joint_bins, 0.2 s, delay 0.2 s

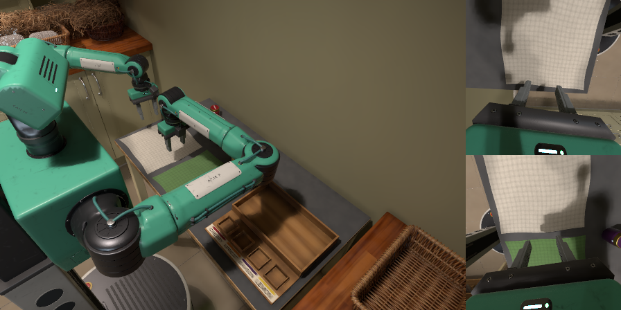R joints 86 4 -87 103 -94 89 6, 435 130 89, -1 9 -100, 100 5 0, 52. L joints 103 76 -104 124 -84 83 -49, 448 352 94, -1 -10 -99, -99 12 0, 52. Torso joints 580. Base. Camera 40 -624 863, 48 52 -71, 76 -65 3

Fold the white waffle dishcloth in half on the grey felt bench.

125 127 125 126 124 125 128 121 123 128 126 127 123 123 127 121 128 128 128 128
